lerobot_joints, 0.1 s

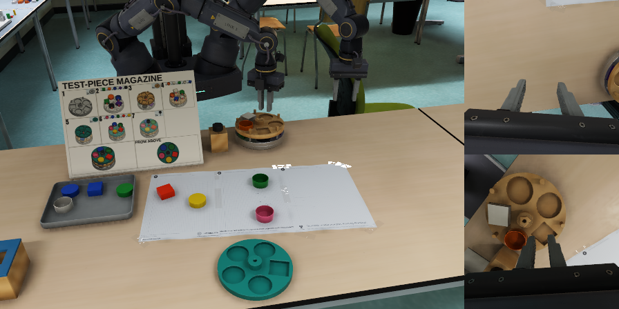R joints -43 74 20 66 -35 63 -62, 381 244 138, 0 0 -100, 71 71 0, 19. L joints 27 33 -9 83 -15 54 -47, 451 491 170, -1 0 -100, -35 -94 0, 49. Torso joints 529. Base. Camera 1547 -141 722, -83 19 -53, 24 97 -3
{"right_j1.pos": -42.7, "right_j2.pos": 74.3, "right_j3.pos": 19.6, "right_j4.pos": 65.6, "right_j5.pos": -35.4, "right_j6.pos": 63.2, "right_j7.pos": -61.7, "right_grip.pos": 17, "left_j1.pos": 27.2, "left_j2.pos": 32.9, "left_j3.pos": -8.5, "left_j4.pos": 82.9, "left_j5.pos": -14.8, "left_j6.pos": 54.2, "left_j7.pos": -46.5, "left_grip.pos": 45, "t1.pos": 529.4, "forward.pos": 0.0, "left.pos": 0.0, "turn_left.pos": 0.0}

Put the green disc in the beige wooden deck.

{"right_j1.pos": -38.9, "right_j2.pos": 74.8, "right_j3.pos": 18.6, "right_j4.pos": 62.0, "right_j5.pos": -35.2, "right_j6.pos": 64.8, "right_j7.pos": -64.7, "right_grip.pos": 27, "left_j1.pos": 27.2, "left_j2.pos": 32.8, "left_j3.pos": -8.5, "left_j4.pos": 82.9, "left_j5.pos": -14.8, "left_j6.pos": 54.2, "left_j7.pos": -46.6, "left_grip.pos": 45, "t1.pos": 529.5, "forward.pos": 0.0, "left.pos": 0.0, "turn_left.pos": 0.0}
